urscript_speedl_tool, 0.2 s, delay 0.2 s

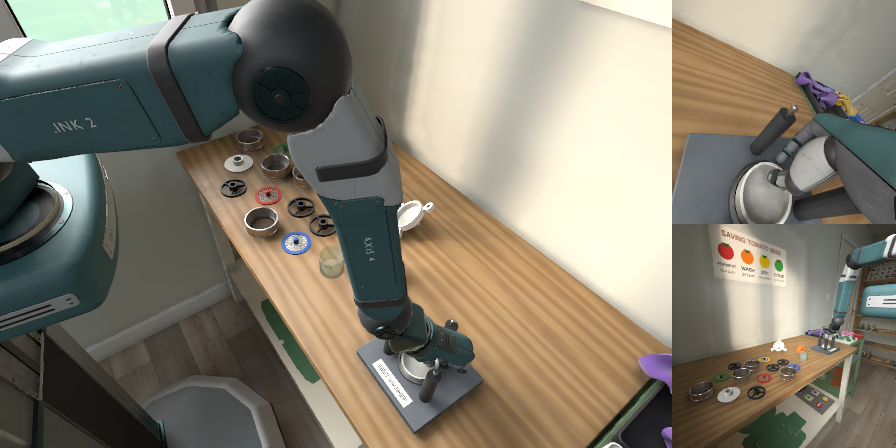R 188 679 308, 2 100 9, 99 -1 -15, 5, tips 15 32 124, 15 61 126, 6 44 74. Camera 718, 0 72 69, 100 0 0

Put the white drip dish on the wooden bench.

speedl(in_tool([0.001, 0.000, -0.004, 0.00, 0.00, 0.00]), a=5)
rq_move(255)
set_thumb([0.000, 0.013, 0.000])
set_index([0.001, -0.016, 0.001])
set_middle([0.000, 0.000, 0.000])
